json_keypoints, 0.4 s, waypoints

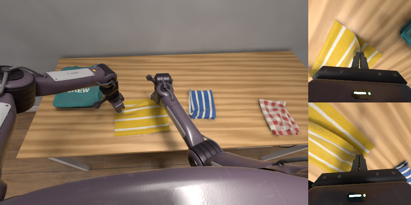R 577 -83 898, 14 1 -99, 70 -71 9, 2. L 541 152 890, -1 0 -100, 85 52 -1, 3. Base. Head -6 57. Camera 127 -6 1592, 53 -5 -84, -10 -100 0
{"right": {"points": [560.2, -84.9, 1016.4, 569.5, -75.7, 896.6, 584.6, -91.1, 898.6]}, "left": {"points": [541.8, 152.3, 1010.0, 550.9, 158.0, 889.9, 531.1, 145.9, 890.1]}, "base": [0.0, 0.0, 0.000], "head": [-0.099, 0.999]}

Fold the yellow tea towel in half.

{"right": {"points": [583.2, -85.7, 1016.1, 591.9, -78.2, 896.2, 605.6, -92.7, 897.9]}, "left": {"points": [566.2, 153.4, 1008.7, 577.2, 160.5, 888.7, 554.9, 148.0, 888.7]}, "base": [0.1, 0.0, 0.000]}
